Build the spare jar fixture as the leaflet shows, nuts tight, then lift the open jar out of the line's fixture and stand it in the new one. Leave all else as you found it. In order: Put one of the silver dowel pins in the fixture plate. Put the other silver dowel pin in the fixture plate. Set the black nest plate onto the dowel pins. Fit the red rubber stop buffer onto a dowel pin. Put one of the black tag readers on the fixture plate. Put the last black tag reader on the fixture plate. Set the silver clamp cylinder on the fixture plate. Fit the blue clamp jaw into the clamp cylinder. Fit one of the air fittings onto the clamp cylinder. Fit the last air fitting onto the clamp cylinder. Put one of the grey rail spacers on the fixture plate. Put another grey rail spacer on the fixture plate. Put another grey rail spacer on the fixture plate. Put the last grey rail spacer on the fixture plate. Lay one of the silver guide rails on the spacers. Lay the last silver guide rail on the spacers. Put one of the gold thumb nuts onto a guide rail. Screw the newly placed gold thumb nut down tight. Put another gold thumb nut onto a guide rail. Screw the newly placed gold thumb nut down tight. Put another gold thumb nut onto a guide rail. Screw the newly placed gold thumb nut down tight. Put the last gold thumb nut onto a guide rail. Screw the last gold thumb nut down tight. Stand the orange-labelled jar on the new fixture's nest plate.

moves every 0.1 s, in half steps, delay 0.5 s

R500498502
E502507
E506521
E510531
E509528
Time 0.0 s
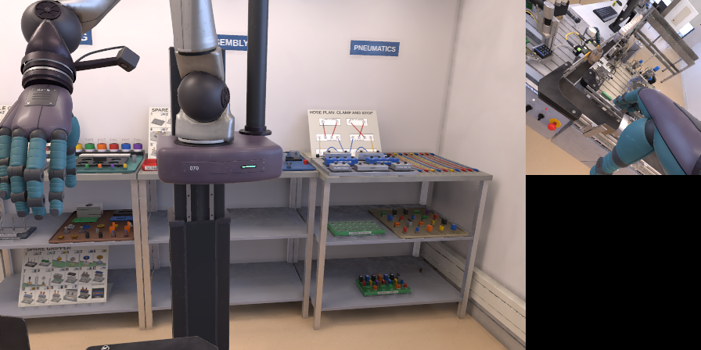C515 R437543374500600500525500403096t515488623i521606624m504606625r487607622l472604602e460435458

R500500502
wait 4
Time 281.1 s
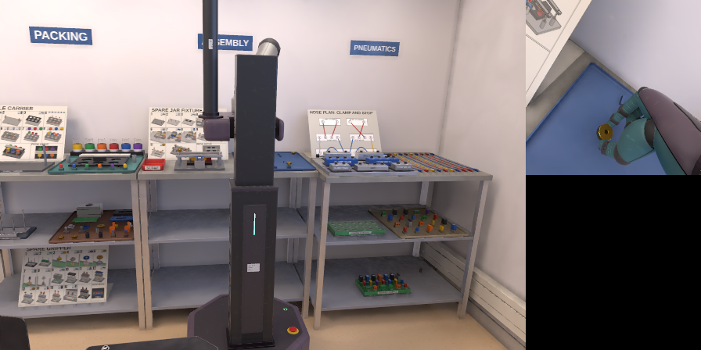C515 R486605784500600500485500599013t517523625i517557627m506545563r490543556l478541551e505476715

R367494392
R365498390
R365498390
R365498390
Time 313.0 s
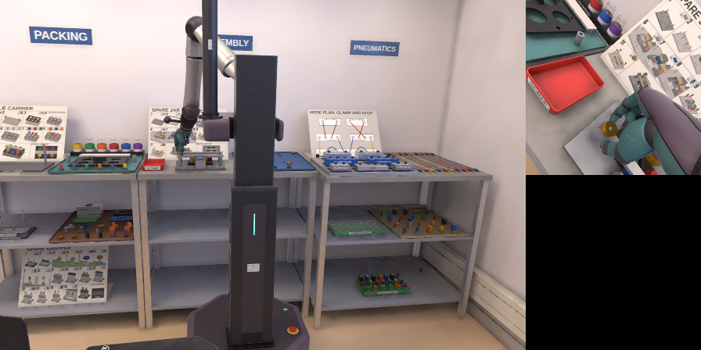C515 R403601720500600501446500584014t515526624i515568626m506543574r490540566l479539559e433464681

Rt499500500i500499500
Rt500511497i501488497m500500499r500500499l500500499
Rt502521493i503478493m501500497r500500497l500500497
Rt503527489i504474490
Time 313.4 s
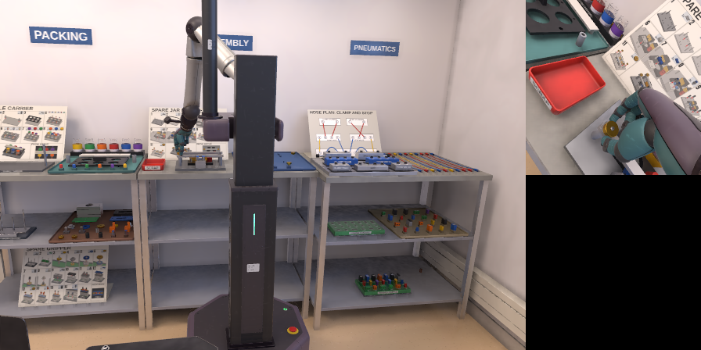C515 R403601720500600500446500584011t515529624i515569625m506543574r490540566l479539559e434464682

Rm500500497r500500497l501500497
R502498498t503527489i504474490m500500497r500500497l501501498
R502498498500504500500m500500497l501501498
R500498498500514500500m500500497r500500497l500500498
R500498498500526502500m500500497l500500498
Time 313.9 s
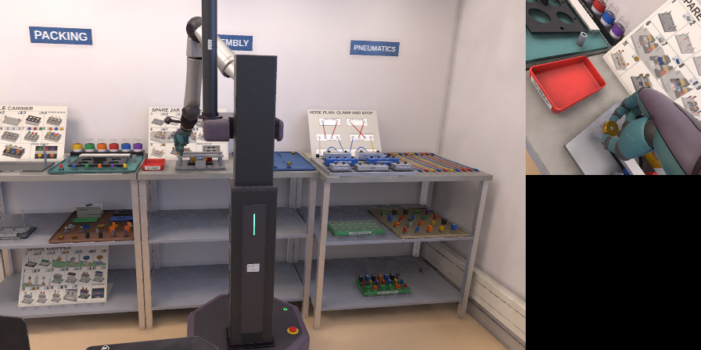C515 R403601720500600500445500584008t515532624i516566625m507543571r490540564l479540557e434464682

R500498498500532500500t504526489m500500497r500501497l500500498
R500498498500536500500
R500498498500538500500m500501498r500501498l500501498
R502498498500538500500
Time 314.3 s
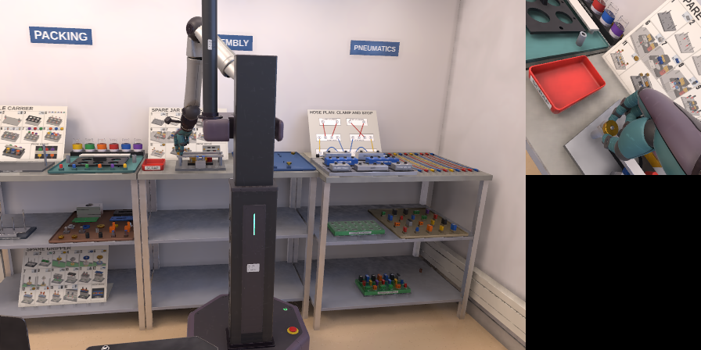C515 R403601720500600500447500585007t515532624i517566625m507543568r490540560l479540554e433464681

R502498498500538500500t508526489m500501498r500501499
R504498501500538500500
R508500499500540498500t510526489m500501499r500502499
R510504500500540498500e419584330
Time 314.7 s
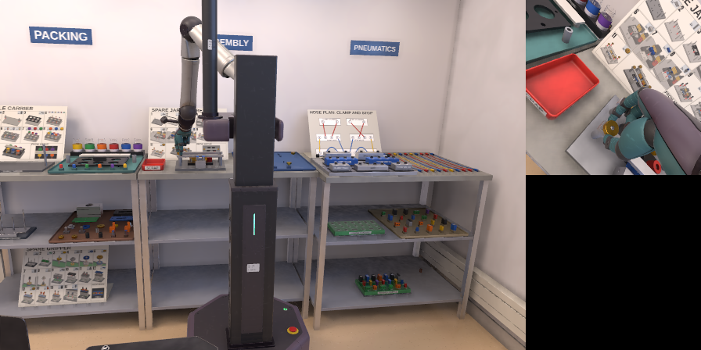C515 R403601720500600500464500593007t512533624i518566625m507544565r490541558l479541552e427465672

R506502499500536500500e412636282
R496496497500488502500e522482544
R494494497502476502500
R496494499
